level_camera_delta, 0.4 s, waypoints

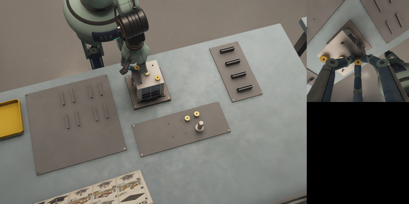R -58 1004 590, 0 100 0, -60 0 80, 15, tips 0 -15 146, 14 8 146, -14 8 146. Base. Camera 1136, 0 91 41, 100 0 0

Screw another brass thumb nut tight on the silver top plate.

R499494500500449500507t500497500i502502500m497502500 B500500500
